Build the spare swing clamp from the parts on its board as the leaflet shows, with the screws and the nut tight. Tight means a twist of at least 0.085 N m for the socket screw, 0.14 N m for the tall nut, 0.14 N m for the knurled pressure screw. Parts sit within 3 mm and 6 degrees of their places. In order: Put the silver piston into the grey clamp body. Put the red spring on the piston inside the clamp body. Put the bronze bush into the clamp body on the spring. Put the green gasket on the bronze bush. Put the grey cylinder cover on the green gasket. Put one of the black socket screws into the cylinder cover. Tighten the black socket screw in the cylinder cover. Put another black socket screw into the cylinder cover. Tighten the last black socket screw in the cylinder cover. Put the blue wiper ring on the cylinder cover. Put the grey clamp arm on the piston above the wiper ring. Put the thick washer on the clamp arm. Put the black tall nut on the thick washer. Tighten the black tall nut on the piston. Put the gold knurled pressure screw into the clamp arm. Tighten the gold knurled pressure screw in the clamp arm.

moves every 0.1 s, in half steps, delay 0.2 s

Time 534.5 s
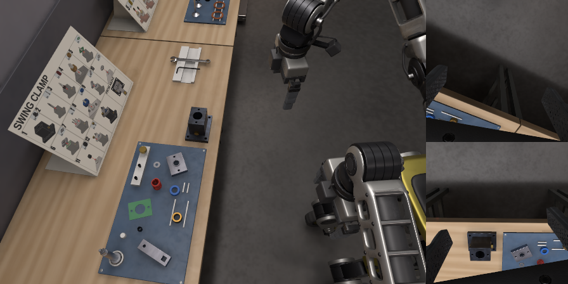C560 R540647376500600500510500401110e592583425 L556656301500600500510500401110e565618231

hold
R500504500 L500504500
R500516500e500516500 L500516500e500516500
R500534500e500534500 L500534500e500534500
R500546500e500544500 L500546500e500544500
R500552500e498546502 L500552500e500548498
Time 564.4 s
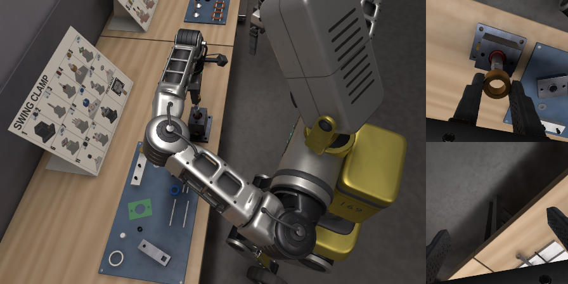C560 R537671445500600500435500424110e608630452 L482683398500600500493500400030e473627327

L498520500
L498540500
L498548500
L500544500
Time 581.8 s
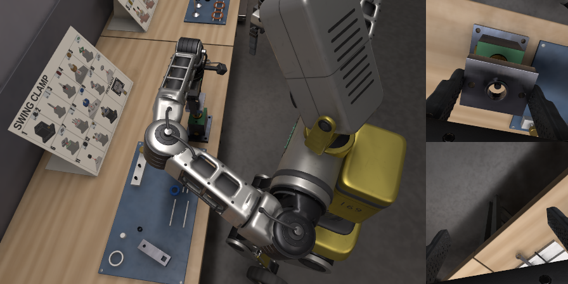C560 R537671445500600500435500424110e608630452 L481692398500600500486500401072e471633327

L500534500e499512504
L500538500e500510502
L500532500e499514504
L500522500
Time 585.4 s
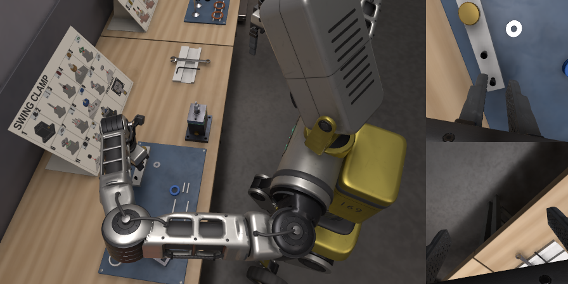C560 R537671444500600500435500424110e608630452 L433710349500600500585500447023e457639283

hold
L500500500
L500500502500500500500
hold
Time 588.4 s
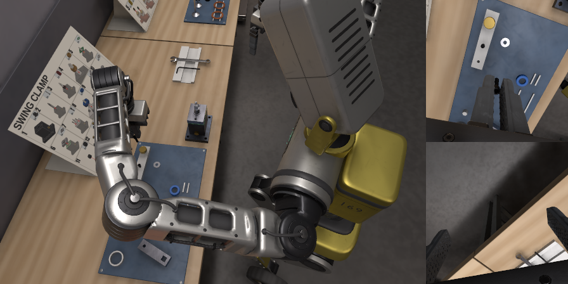C560 R537671445500600500435500424110e608630452 L445672363500600500600500503009e463619293

L571498585500468500500
L573500585500468498500
L573500585502468500500
L573502585502470500500e545494581
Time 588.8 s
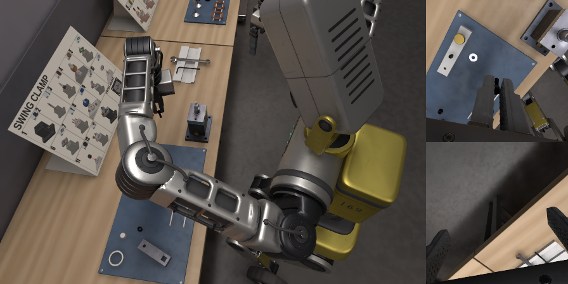C560 R537671445500600500435500424110e608630452 L461670382500600499596500527009e469617311

L571508585502468500500e549500582
L567522580500466500500e549512578
L550556560500466500500
L529586537502468500500
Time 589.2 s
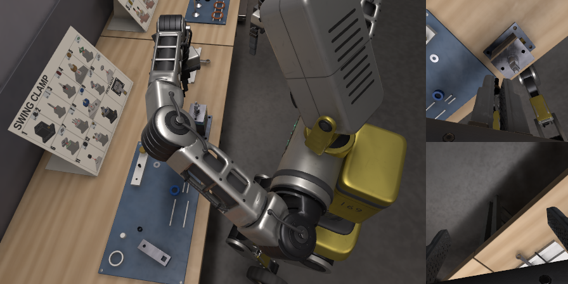C560 R537671445500600500435500424110e608630452 L476673401500600500586500550009e479617329

L514584518502474500500
L507566507500480500500
L504536503
hold
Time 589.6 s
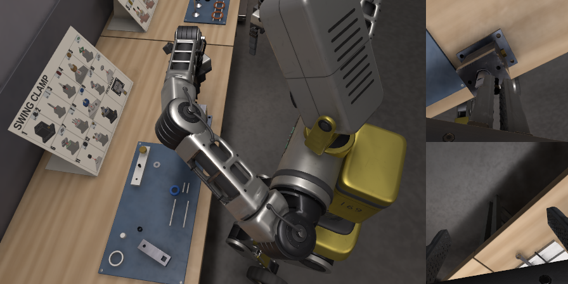C560 R537671445500600500435500424110e608630452 L481689406500600500574500567009e480625335

L500500500
L500500500500498500500
hold
hold
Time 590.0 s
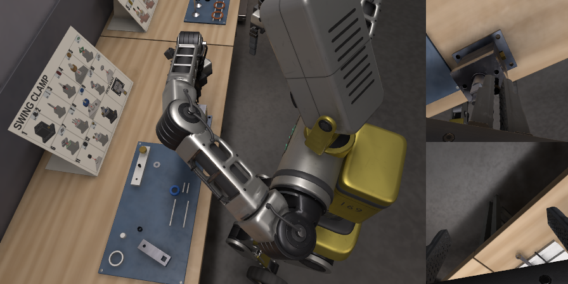C560 R537671445500600500435500424110e608630452 L481691406500600500573500568009e480625335

L498514500
L498528500
L498530500
L500522500
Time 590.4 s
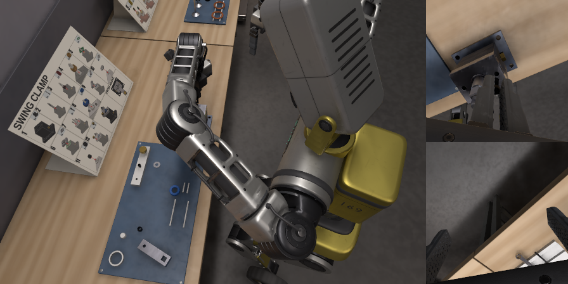C560 R537671445500600500435500424110e608630452 L481694406500600500573500568009e480627335

L500512500
hold
hold
hold
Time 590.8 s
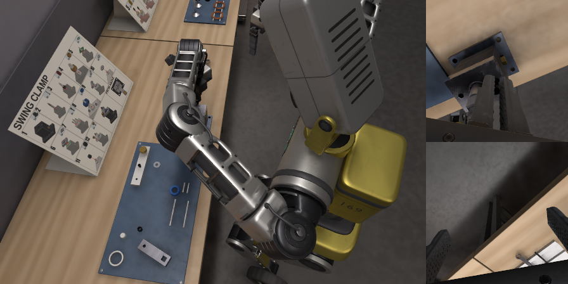C560 R537671445500600500435500424110e608630452 L481697406500600500573500568009e480628335

L500510500
L502520500
L502522500
L502516500
L502508500
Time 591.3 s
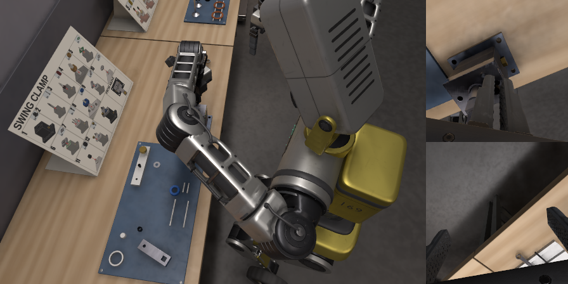C560 R537671445500600500435500424110e608630452 L481700406500600500573501568009e479630336

hold
L500502500
hold
L500502500500508500500
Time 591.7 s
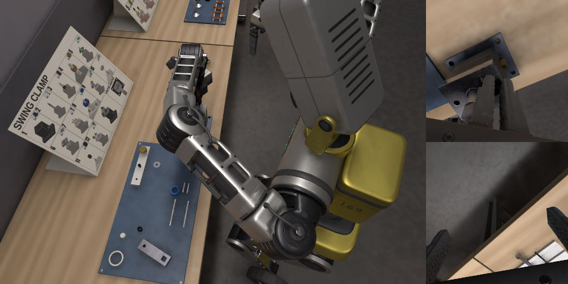C560 R537671445500600500435500424110e608630452 L481701406500600500573500568008e479630336

L502502500500550500500
L504502503500594500500
L504502501500614500500
L504502501500618500500
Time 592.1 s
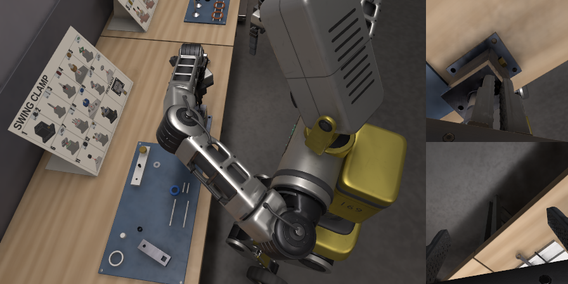C560 R537671445500600500435500424110e608630452 L482701407500600500593500537008e479632336

L504502499500618500500
L504502499500616500500
L503502496500616500500e495506495
L501502496500602500510
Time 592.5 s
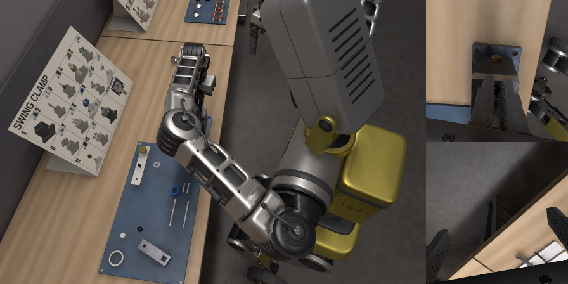C560 R537671445500600500435500424110e608630452 L483701406500600500587500452008e478635336

L498502500500520500509
L497502504500430498500
L495500503500390500500
L493498503500384500500
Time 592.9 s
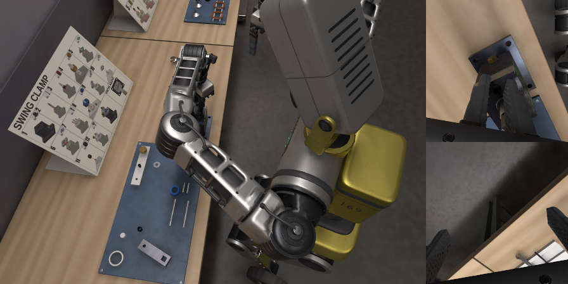C560 R537671445500600500435500424110e608630452 L483702406500600500579500438017e478635335

L494498501500384500500
L494500499500384500500
L494500497500384500500e506482501
L494500497500400500483
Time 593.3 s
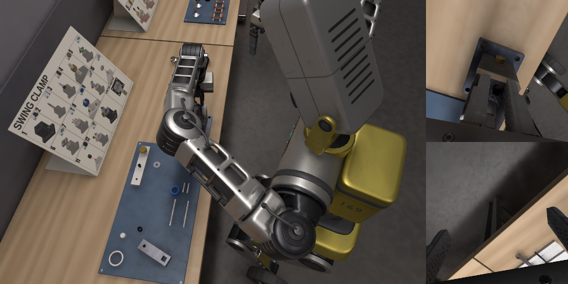C560 R537671445500600500435500424110e608630452 L482701407500600500598500522017e478633336

L500500500500482500500
L502502500500570500500
L504502501500610500500
L506502501500616502500
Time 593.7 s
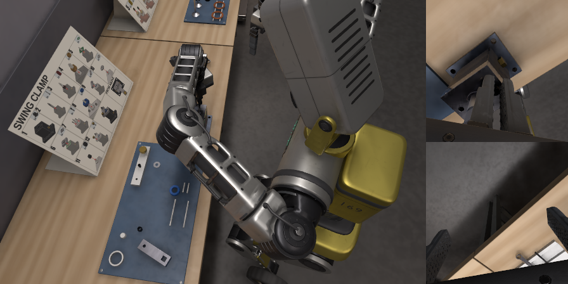C560 R537671445500600500435500424110e608630452 L482701407500600500593500537009e479632336

L504502499500616502500
L504500499500616500500
L503500496500616500500
L503500496500600500510
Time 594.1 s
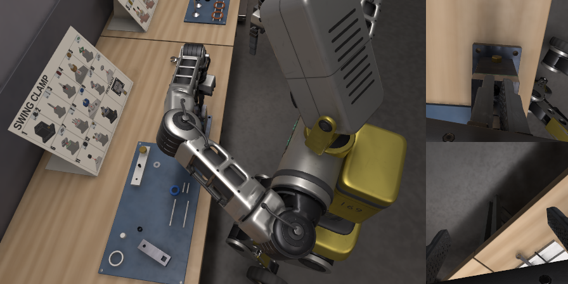C560 R537671445500600500435500424110e608630452 L483701406500600500587500451009e478635335

L498500500500518500508
L497502504500430500500e508486503
L495500503500390500500
L495498503500384500500
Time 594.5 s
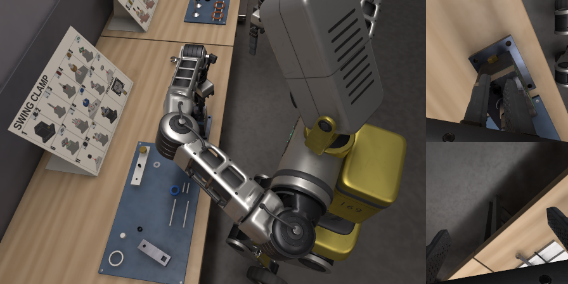C560 R537671445500600500435500424110e608630452 L483702406500600500579500438017e478635335

L494500501500384500500
L494502499500384500500
L494500499500384500500
L496498497500400500483
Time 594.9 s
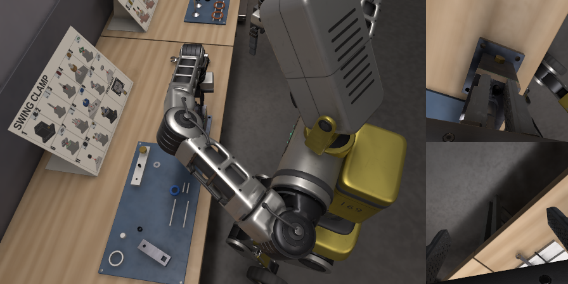C560 R537671445500600500435500424110e608630452 L482702407500600500598500522017e479632336

L500500500500482500500
L504500501500570500500
L504500501500608500500
L506500501500616500500
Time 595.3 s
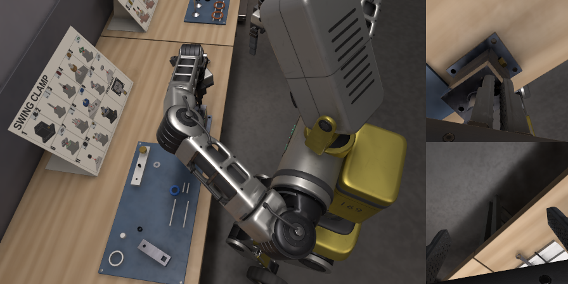C560 R537671445500600500435500424110e608630452 L482701407500600500593500537009e479632336

L504500499500618500500
L504500499500616500500
L503500496500616500500
L503500496502600500510
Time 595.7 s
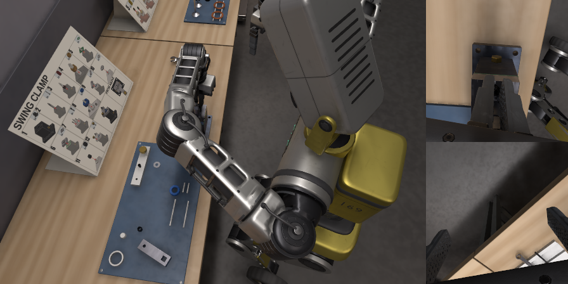C560 R537671445500600500435500424110e608630452 L483702406500600500587500451009e478635336

L498500500500518500509e501494496
L493500503500430500500
L495500503500390500500
L495500503500384500500
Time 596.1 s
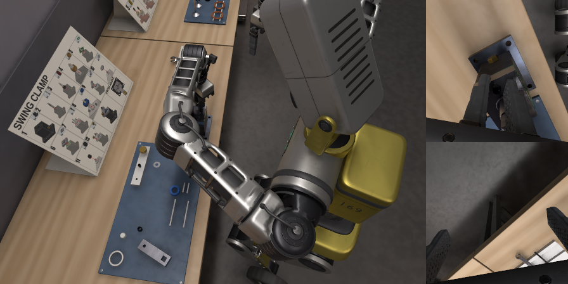C560 R537671445500600500435500424110e608630452 L483702406500600500579500438018e477635335

L494500501500384500500
L494500499500384500500
L496500497500384500500
L496500497500400500483
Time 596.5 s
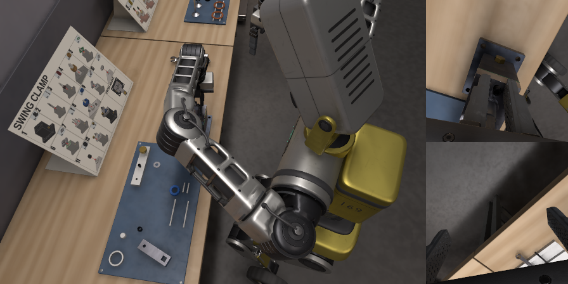C560 R537671445500600500435500424110e608630452 L482702406500600500598500522018e479633336

L500500500500482500500
L502500502500570500500
L504500503500608500500e498508500
L504500501500616500500
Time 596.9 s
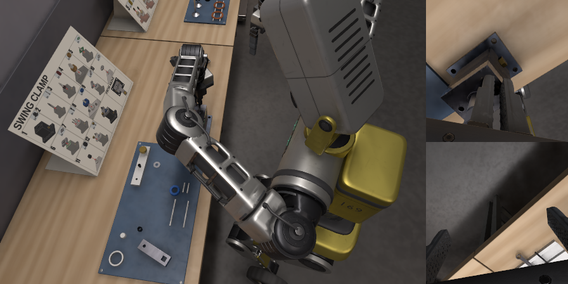C560 R537671445500600500435500424110e608630452 L482702406500600500593500537009e479633336

L504500501500618500500
L504500499500616500500
L505500497502616500500
L503500496500600500510
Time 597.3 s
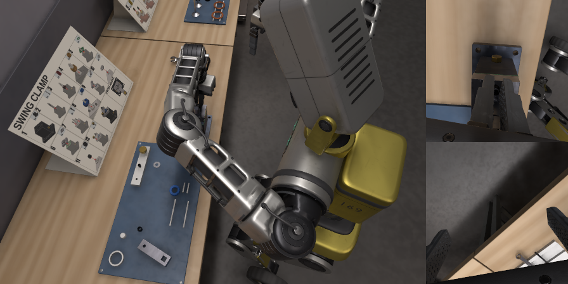C560 R537671445500600500435500424110e608630452 L483702406500600500587500451009e478635336

L498500500500518500509
L497502504500430500500
L497500504500390500500e508486503
L495500503500384500500
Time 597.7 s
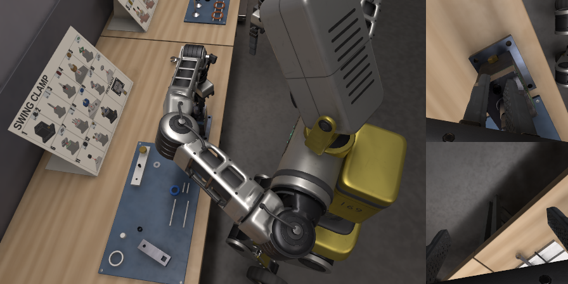C560 R537671445500600500435500424110e608630452 L483702406500600500579500438018e477636335

L494500501500384500500
L494500499500384498500
L494500497500384500500
L494500497500400500482
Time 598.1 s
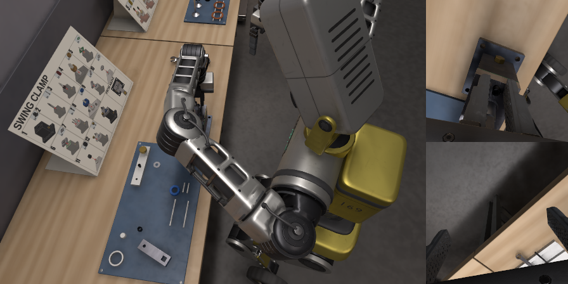C560 R537671445500600500435500424110e608630452 L482702407500600500598500522018e478633336

L500500500500482500500
L502500502500570500500
L504500503500608500500e498508498
L504500501500616500500
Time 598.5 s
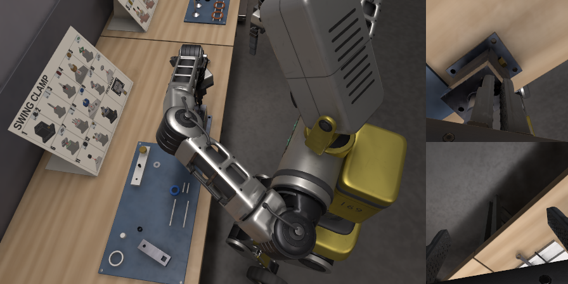C560 R537671445500600500435500424110e608630452 L482702406500600500593500537009e478633336

L504500499500618500500
L504500499502616500500
L505500497502616500500
L503500496500600500510
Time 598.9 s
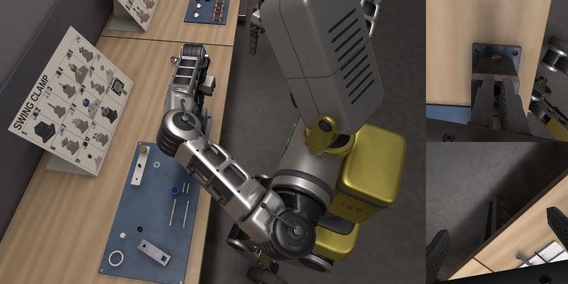C560 R537671445500600500435500424110e608630452 L483702406500600500587500451009e478635335

L498500500500518500508
L495500503500430500500
L495500503500390500500e507486505
L495500503500384500500
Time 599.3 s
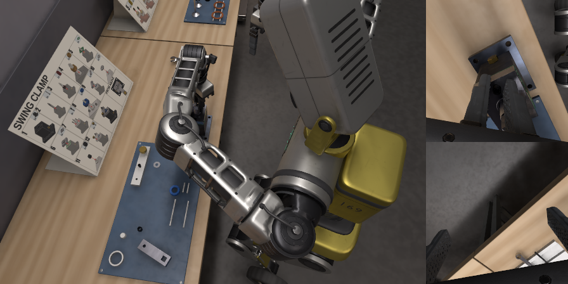C560 R537671445500600500435500424110e608630452 L483702406500600500579500438017e477636335

L496500501500384500500
L496500499500384500500
L494500497500384500500
L494500497500392500500
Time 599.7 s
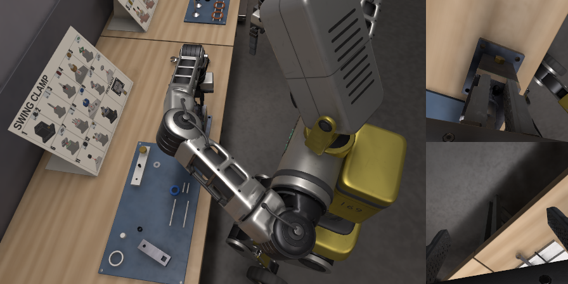C560 R537671445500600500435500424110e608630452 L482702407500600500598500522017e478633336

L496500497500432500500
L500500500500476500500
hold
hold
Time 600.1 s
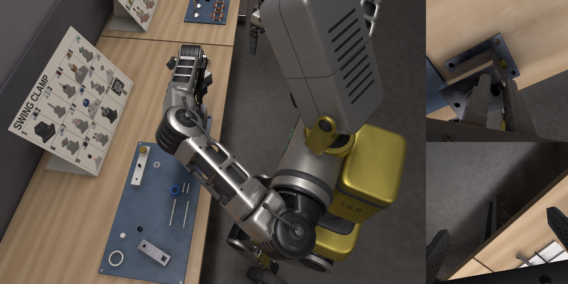C560 R537671445500600500435500424110e608630452 L481702406500600500573500568017e479631336

L502500500500550500483
L506500503500600500500e500506502
L506500503500616500500
L506500501500616500500
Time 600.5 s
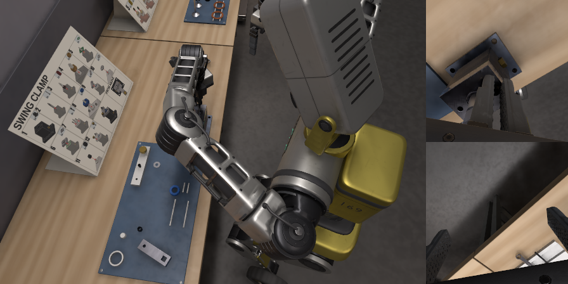C560 R537671445500600500435500424110e608630452 L482702407500600500593500537009e479632336

L504500499500616500500
L504500499500616500500
L505500497500616500500
L503500496500600500510
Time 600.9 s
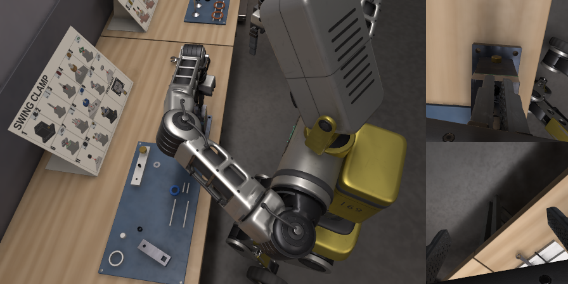C560 R537671445500600500435500424110e608630452 L483702406500600500587500451008e478635335

L498500500500518500509
L495500503500430500500
L497500504500392500500
L496500501500384500500e508482503
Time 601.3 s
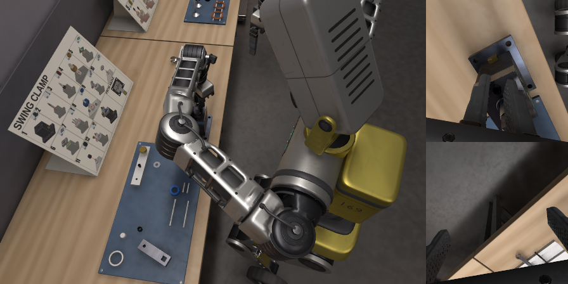C560 R537671445500600500435500424110e608630452 L483702406500600500579500438017e477636335

L494500501500382500500
L494500501500384500500
L496500497500384500500
L496500497500400500483
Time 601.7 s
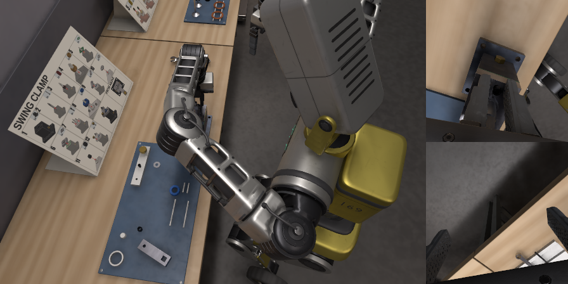C560 R537671445500600500435500424110e608630452 L482702407500600500598500522017e479633336

L498500500500482500500
L504500503500570500500
L506500503500610500500
L506500501500616500500
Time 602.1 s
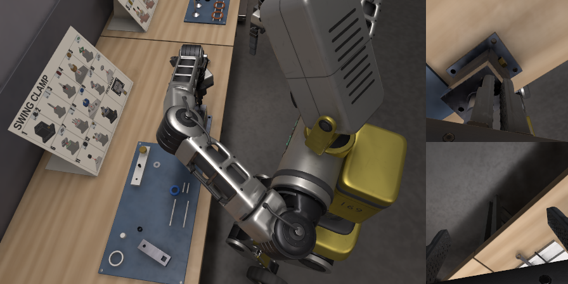C560 R537671445500600500435500424110e608630452 L482702406500600500593500537009e479632336

L504500499500616500500
L504500499500616500500
L505500497500616500500
L503500496500600500510
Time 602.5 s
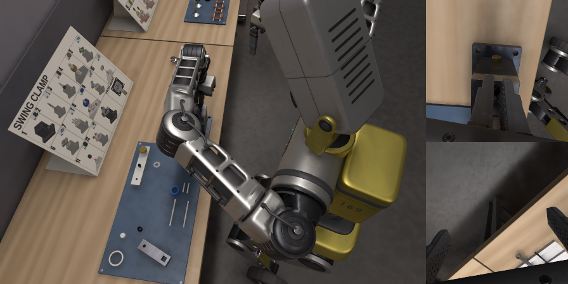C560 R537671445500600500435500424110e608630452 L483702406500600500587500451009e478635335

L498500500500518500508
L497500504500430500500e508486503
L497500504500392500500
L495500503500384500500
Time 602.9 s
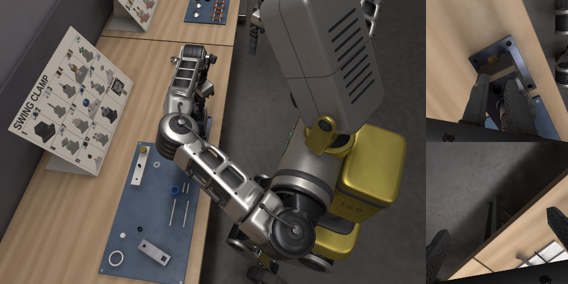C560 R537671445500600500435500424110e608630452 L483702406500600500579500438017e477635335

L494500501500382500500
L494500499500384500500
L494500497500384500500
L496500497500400500483
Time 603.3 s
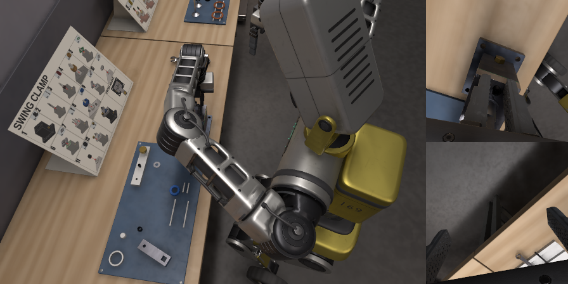C560 R537671445500600500435500424110e608630452 L482702407500600500598500522017e479633336

L500500500500482500500
L504500503500570500500
L506500501500610500500
L506500501500616500500
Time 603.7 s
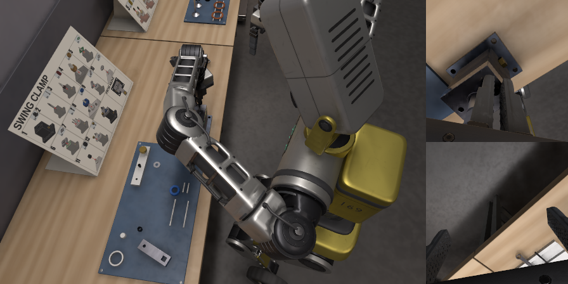C560 R537671445500600500435500424110e608630452 L482702406500600500593500537009e479633336

L506500499500616500500
L504500499500616500500
L505500497500616500500
L503500496500600500510
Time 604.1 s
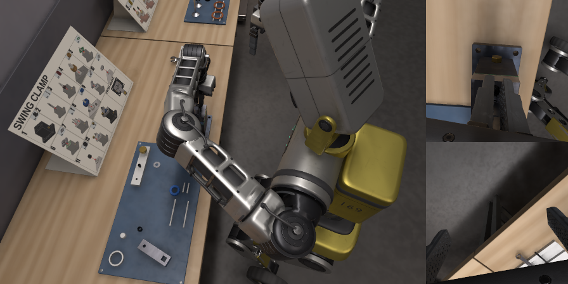C560 R537671445500600500435500424110e608630452 L483702406500600500587500451009e478636336

L498500500500518500509e500496498
L497500504500430498500
L497500504500390498500
L496500501500384500500
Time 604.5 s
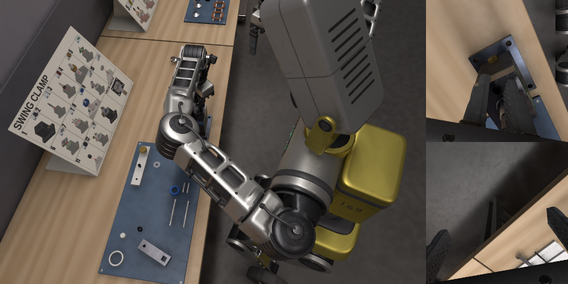C560 R537671445500600500435500424110e608630452 L483702406500600500579500438018e477635335

L494500501500384500500
L494500501500384500500
L494500499500384500500e506482501
L496500497500400500482
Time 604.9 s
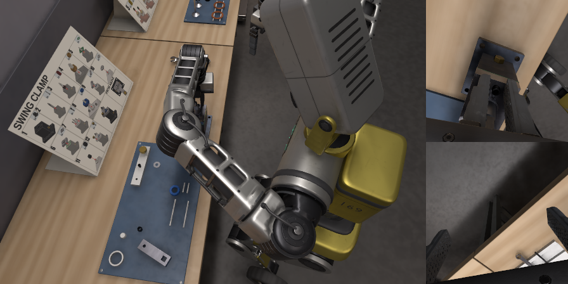C560 R537671445500600500435500424110e608630452 L482702407500600500598500522018e478634336

L500500498500482500500
L504500501500570500500
L506500501500610500500
L506500501500616500500
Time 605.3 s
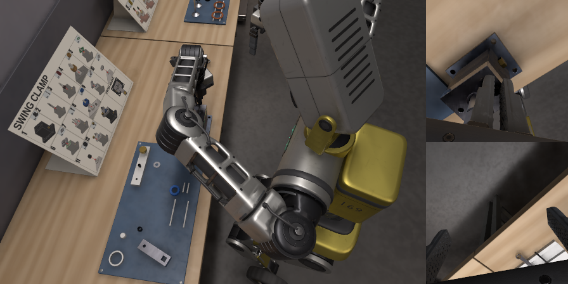C560 R537671445500600500435500424110e608630452 L482702407500600500593500537008e478632336

L504500499500616500500
L505500497500616500500
L505500497500616500500
L503500496500600500510
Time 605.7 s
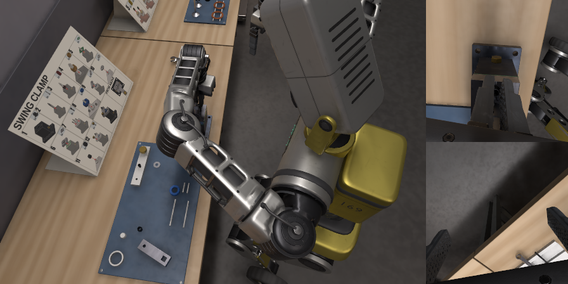C560 R537671445500600500435500424110e608630452 L483702406500600500587500451008e477635335

L498500500500518500509
L497500504500430500500
L497500504500392500500e509482505
L496500501500384500500
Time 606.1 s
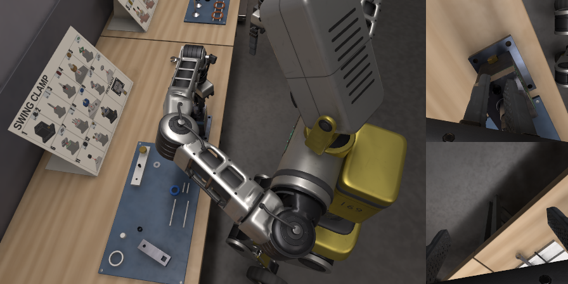C560 R537671445500600500435500424110e608630452 L483702406500600500579500438017e477636335

L494500501500382500500
L494500501500384500500
L494500497500384500500
L496500497500400500483
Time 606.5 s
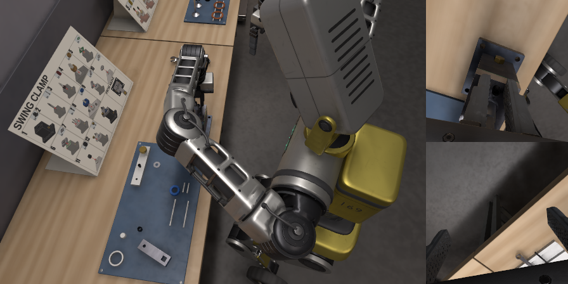C560 R537671445500600500435500424110e608630452 L482702407500600500598500522017e479633336

L498500500500482500500
L504500503500570500500
L506500503500610500500
L506500501500616500500
